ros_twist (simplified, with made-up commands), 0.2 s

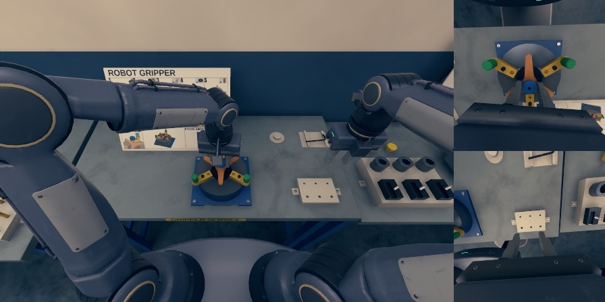R 345 -304 182, 0 0 -100, 0 -100 0, 40. L 376 17 119, 0 0 -100, 12 99 0, 33. Base. Head 0 54. Camera 45 -1 645, 58 0 -81, 0 -100 0

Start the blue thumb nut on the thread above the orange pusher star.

right_twist: {linear: {x: -0.002, y: 0.001, z: 0.001}, angular: {x: 0.00, y: 0.00, z: 0.00}}
right_gripper: {position: 0.040}
left_twist: {linear: {x: -0.002, y: 0.001, z: 0.000}, angular: {x: 0.00, y: 0.00, z: 0.07}}
left_gripper: {position: 0.044}
cmd_vel: {linear: {x: 0.000, y: 0.000}, angular: {z: 0.00}}
head: {pan: 0.00, tilt: 0.00}
